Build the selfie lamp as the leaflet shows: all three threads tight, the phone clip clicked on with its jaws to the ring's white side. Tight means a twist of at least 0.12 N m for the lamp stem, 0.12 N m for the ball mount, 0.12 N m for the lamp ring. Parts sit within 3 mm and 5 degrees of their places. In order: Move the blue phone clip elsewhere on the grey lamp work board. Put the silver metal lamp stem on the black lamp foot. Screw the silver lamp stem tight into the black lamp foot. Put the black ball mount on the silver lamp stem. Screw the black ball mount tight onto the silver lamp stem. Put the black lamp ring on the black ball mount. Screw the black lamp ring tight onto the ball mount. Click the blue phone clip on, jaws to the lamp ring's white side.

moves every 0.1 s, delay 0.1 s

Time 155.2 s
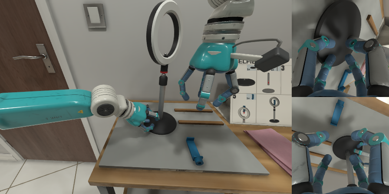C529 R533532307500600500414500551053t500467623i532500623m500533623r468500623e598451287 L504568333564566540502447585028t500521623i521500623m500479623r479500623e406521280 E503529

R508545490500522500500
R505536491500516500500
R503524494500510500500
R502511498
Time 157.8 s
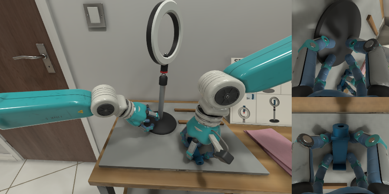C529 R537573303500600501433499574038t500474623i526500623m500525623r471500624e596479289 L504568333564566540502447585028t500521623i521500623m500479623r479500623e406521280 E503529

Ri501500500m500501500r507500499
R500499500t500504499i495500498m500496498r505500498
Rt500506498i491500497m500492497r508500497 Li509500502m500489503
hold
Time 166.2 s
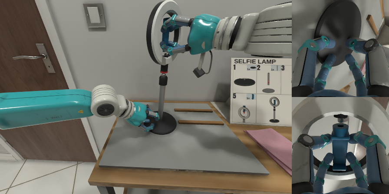C529 R514494338427501569450431447035t500475623i525500623m500523622r473500623e619492271 L504568333564566540502447585028t500521623i521500623m500479623r479500623e406521280 E503529

R500499501m497494498
R499500502500501500500i494501498m497494498
R499501501i494501498m497494498r506501498
R500501501i494501498m497494498r506501498
R500501500i494501498m497494498r506501498
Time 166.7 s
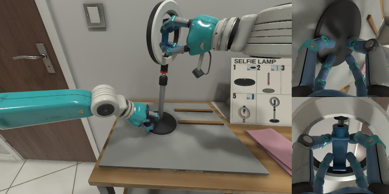C529 R514495338428501569449431448035t500475623i525500623m500523622r473500623e618492271 L504568333564566540502447585028t500521623i521500623m500479623r479500623e406521280 E503529

R500502500i494501498m497494498r506501498
R500502500i494501498m497494498r506501498
R500502500i494501498m497494498
R500502500i494501498m497494498
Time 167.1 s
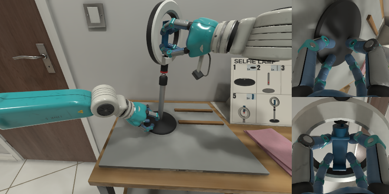C529 R514496338428500569449431448035t500475623i525500623m500523622r473500623e618493271 L504568333564566540502447585028t500521623i521500623m500479623r479500623e406521280 E503529

R500502501i494501498m497494499
R500501501i494501498m497494499
Ri494501498m497494498r506501498
Ri494501498m497493497r506501498
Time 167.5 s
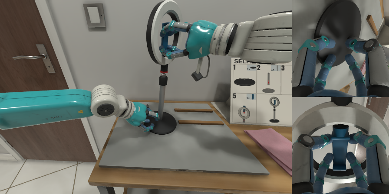C529 R514497338428500569449432448035t500475623i525500623m500523623r473500623e618494271 L504568333564566540502447585028t500521623i521500623m500479623r479500623e406521280 E503529

Ri494501498m497493497r506501498
Rt500505498i492501497m497492497r509501497
R500502500t500509497i487501495m497487495r514501495 Lm500491503
R500504500t500511495i484501493m497484493r517501493
R501505501i484501493m497484493r517501493
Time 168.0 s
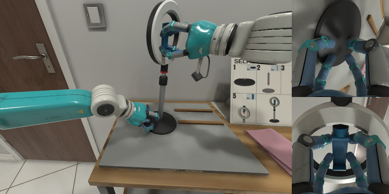C529 R514497338428500569449432448034t500475623i524500623m500523623r473500623e618495271 L504568333564566540502447585028t500521623i521500623m500479623r479500623e406521280 E503529

R501505501i485501494m497484494r517501494
Ri485501494m497484494r517501494
R500506501i485501494m497484493r517501494
Ri485501494m496484493r517501494
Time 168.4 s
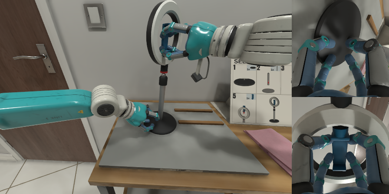C529 R514497338428500569450431447033t500476622i523500622m500522623r474500623e618496270 L504568333564566540502447584028t500521623i521500623m500479623r479500623e407521280 E503529

R501506501i486501494m496484493r517501494
Ri486501493m496484493r517501493
Ri486501494m496484493r517501493
Ri486501494m496484493r517501493
Ri486501494m496484493r517501494
R500500501500500500500i486501494m496484493r517501493
R501500501i486501494m496484493r517501493
R501500501499501499500i486501494m496484493r517501493
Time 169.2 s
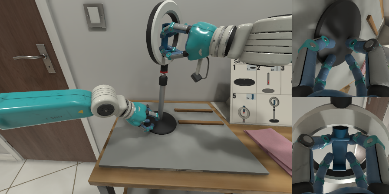C529 R514497338428500569450431447033t500475622i523500623m500522623r474500623e618496270 L504568333564566540502447584028t500521623i521500623m500479623r479500623e406521280 E503529

Ri486501494m496484493r515501494
Ri486501494m496484493r515501494
R501500500500500500500i486501494m496484493r516501494
Ri486501494m496484493r516501494
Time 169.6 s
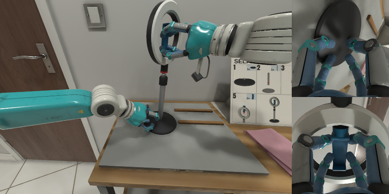C529 R514497338428501570449431448033t500476622i523500623m500522623r474500623e618495271 L504568333564566540502447585028t500521623i521500623m500479623r479500623e406521280 E503529

Ri486501494m496484493r516501494
Ri486501494m496484493r516501494
Ri486501494m496484493r515501494
Ri486501494m495484493r515501494
Ri486501494m495484493r516501494
R501500501i486501494m495484493r516501494
R501499501i486501494m495484493r516501494
Ri486501494m495484493r515501494
Ri486501494m495484493r515501494
Ri486501494m495484493r515501494
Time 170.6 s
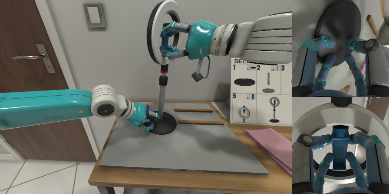C529 R514497338428500570449431448033t500476622i524500623m500522623r474500623e618495270 L504568333564566540502447585028t500521623i521500623m500479623r479500623e406521280 E503529

Ri486501494m495484493r516501494
Ri486501494m495484493r516501494
Ri486501494m495484493r515501494
Rt499510496i486501494m495484493r515501494
Ri486501494m495484493r515501494
Ri486501494m495484493r515501494
R500498501t499510496i486501494m495484493r515501494
Rt499510496i486501494m495484493r515501494
R500497501t499510496i486501494m495484493r515501495
Rt499510496i486501494m495484493r515501495
Rt499510496i486501494m495484493r515501495
Rt499510496i486501494m495484493r515501495
Rt499510496i486501494m495484493r515501495
Rt499510496i486501494m495484493r515501495
Rt499510496i486501494m495484493r515501494
Rt499510496i486501494m495484493r515501494
Rt499508497i489501496m497487495r512501496
R500499500t500503499i496500499m498495498r505500499
R501499500t500499500i501500500m500501500r499500500
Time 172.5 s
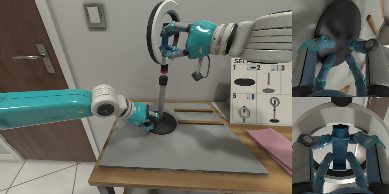C529 R514497338428501570449431448033t500475622i524500623m500522623r474500623e618494271 L504568333564566540502447585028t500521623i521500623m500479623r479500623e406521280 E503529

Rt500498500i502500500m500502500r498500500
R501500499t500497500i503500500m500503500r497500500
R508500492r497500500
R517500483t500498500i503500500m500502500 L498505499
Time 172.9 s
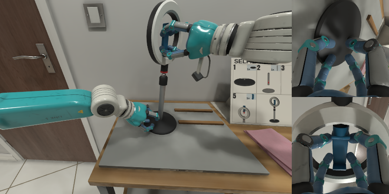C529 R514497338428500570449431448038t500473623i526500623m500525623r472500623e618495270 L504568333564566540502447585028t500521623i521500623m500479623r479500623e406521280 E503529

R524500477t500499500i503500500m500504500 L494494496
R528499473 L489480492
R527497472 L480465487i503500501m500496501
R525497473t500499501i501500500 L472458481i495500498m500505498e464483495
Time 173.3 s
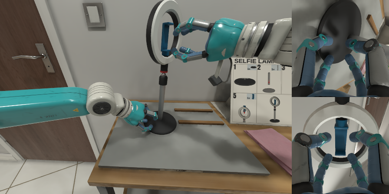C529 R524497329428501570449431448044t500471623i529500623m500528623r470500624e627494260 L502565331563567539503447585035t500521623i527500626m500472626r479500623e403520279 E503529

R521498477m500501500 L469461479i494500498m500507498e463481493
R516499482 L472467480i494500498m500506498e467483492
R509499489 L476474483i497500499m500504499
L481479487
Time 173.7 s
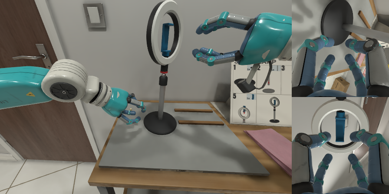C529 R532497320428501570449431448046t500470623i530500623m500530623r470500624e635493248 L491551324563567540502447585031t500521623i523500624m500476624r479500623e388513276 E503529

L489487493
R500499500
hold
hold
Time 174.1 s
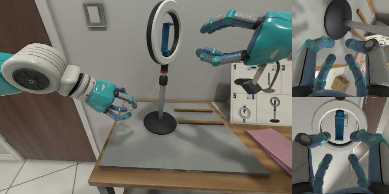C529 R534497318428501570449431448047t500470624i530500623m500530623r470500624e636492247 L484544319563567540503447585028t500521623i521500623m500479624r479500623e383510274 E503529

hold
hold
hold
R500498498
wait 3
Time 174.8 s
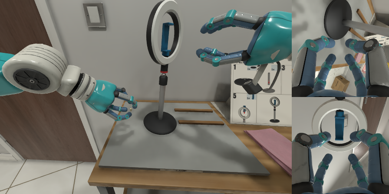C529 R534497318428501570449431448047t500470624i530500623m500530623r470500624e636492247 L484544320563567540503447585028t500521623i521500623m500479623r479500623e383510274 E503529

hold
hold
hold
hold
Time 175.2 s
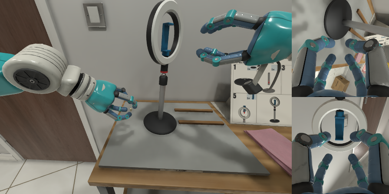C529 R534497318428501570449431448047t500470624i530500623m500530623r470500624e636492247 L484544320563567540503447585028t500521623i521500623m500479623r479500623e383510274 E503529

hold
hold
hold
hold
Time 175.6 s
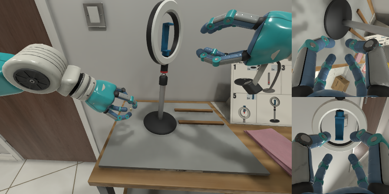C529 R534497318428501570449431448047t500470624i530500623m500530623r470500624e636492247 L484544320563567540503447585028t500521623i521500623m500479623r479500623e383510274 E503529

done
